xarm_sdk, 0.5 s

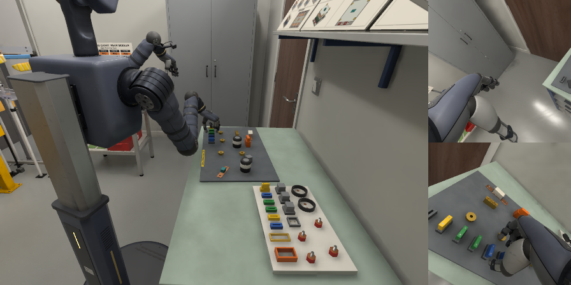R 563 -206 69, 0 0 -100, 41 -91 0, 27, tips 15 18 124, 15 75 125, 7 43 74, -10 41 66, -22 39 60. L 615 70 340, 0 0 -100, -100 0 0, 96, tips 15 12 123, 21 -106 124, 4 -106 125, -13 -107 122, -28 -104 102. Base. Camera -479 -664 572, 82 35 -45, 39 -92 0
right.set_servo_cartesian([562.9, -206.4, 68.9, 179.8, 0.0, 24.2])
right.set_gripper_position(235)
right.move_thumb(14.6, 17.9, 123.8)
right.move_index(14.9, 75.4, 125.1)
right.move_middle(6.7, 43.4, 74.0)
right.move_ring(-9.9, 40.6, 65.7)
right.move_little(-21.6, 38.9, 59.7)
left.set_servo_cartesian([615.5, 69.9, 339.7, 180.0, 0.0, -90.0])
left.set_gripper_position(850)
left.move_thumb(15.0, 12.0, 123.1)
left.move_index(21.1, -105.6, 124.2)
left.move_middle(4.0, -106.2, 125.3)
left.move_ring(-12.6, -106.9, 121.5)
left.move_little(-28.1, -104.4, 102.2)
base.move(0.0, 0.0, 0.0)

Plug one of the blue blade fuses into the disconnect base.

right.set_servo_cartesian([561.9, -206.0, 54.4, 179.9, -0.1, 23.7])
right.move_thumb(14.6, 18.0, 123.8)
right.move_index(14.7, 76.0, 125.1)
right.move_middle(6.7, 43.8, 73.5)
right.move_ring(-9.9, 40.7, 65.6)
right.move_little(-21.4, 38.8, 59.7)
left.set_servo_cartesian([615.4, 69.7, 339.8, 180.0, 0.0, -90.0])
